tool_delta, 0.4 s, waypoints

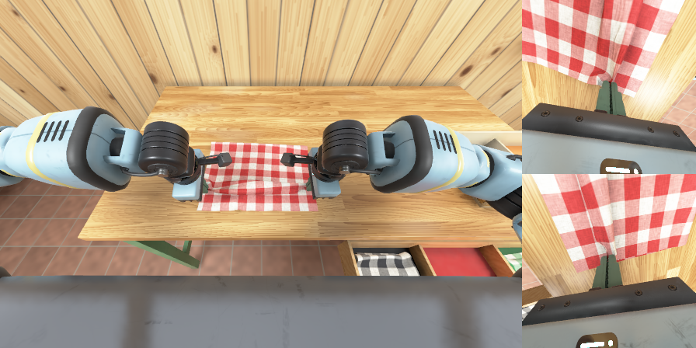R 139 419 252, -1 97 22, -4 -22 97, 2. L -159 417 243, -1 98 22, 3 22 -98, 2. Base. Head 0 55. Camera 1251, 0 82 57, 100 0 0

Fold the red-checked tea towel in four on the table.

R500496510501500500498 L500504509499500500498 B499500500 E499500
